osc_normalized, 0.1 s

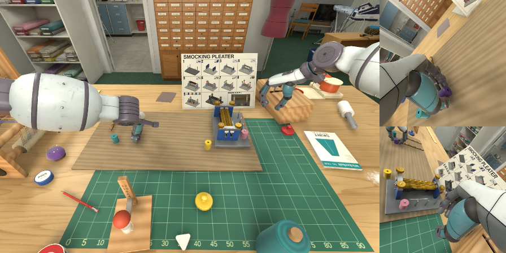R 818 -358 163, 1 0 -100, 64 76 1, 31, tips 21 32 153, 34 83 155, 9 84 154. L 751 245 39, -1 26 -97, -100 -5 0, 22, tips 21 -38 153, 34 -80 155, 9 -80 154. Base. Head 0 41. Camera 194 0 583, 75 0 -66, 0 -100 0

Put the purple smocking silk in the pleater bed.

[0.000, 0.000, 0.000, 0.000, 0.000, 0.000, 0.48, 0.000, 0.000, 0.000, 0.000, 0.000, 0.000, 0.000, 0.000, 0.000, 0.000, 0.000, 0.054, -0.014, -0.002, -0.007, 0.89, -0.001, 0.016, 0.003, -0.001, -0.011, 0.000, 0.000, -0.009, 0.003, 0.000, 0.000, 0.000, 0.000, 0.000]
